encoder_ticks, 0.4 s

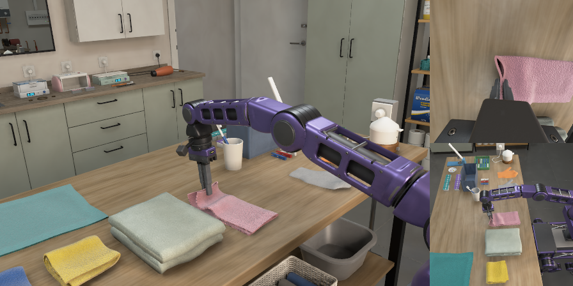R joints 0 67 -2 33 1 86 85, 691 -13 32, -11 -1 -99, -99 -7 11, 5. Torso joints 54. Camera -108 663 554, 70 -63 -33, -68 -74 -4
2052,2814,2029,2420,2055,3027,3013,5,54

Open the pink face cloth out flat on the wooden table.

2052,2809,2030,2429,2055,3019,3011,18,54
